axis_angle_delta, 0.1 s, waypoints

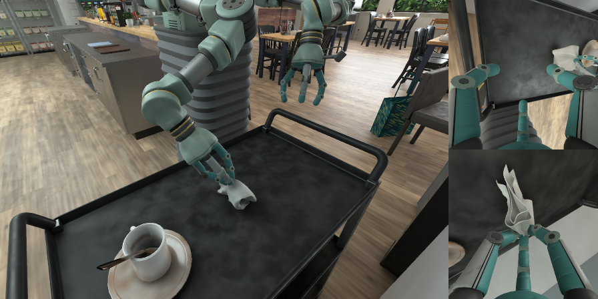R 544 -308 907, 49 36 -79, 56 57 61, 1, tips 0 -7 148, 9 6 148, -7 5 148. L 515 3 1027, 23 -34 -91, 52 -75 41, 90, tips 0 53 147, 46 -26 147, -46 -26 147. Camera 862 -554 1279, -65 49 -57, 62 79 -2

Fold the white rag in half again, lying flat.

right position: 2.2 5.2 3.0; rotation: -0.99 0.11 0.06 4.0; gripper: 3.8; thumb: 0.0 2.8 -1.9; index: -3.4 -2.0 -3.0; middle: 3.4 -2.1 -3.1
left position: 0.0 0.0 0.0; gripper: 9.0; thumb: 0.0 0.0 0.0; index: 0.0 0.0 0.0; middle: 0.0 0.0 0.0
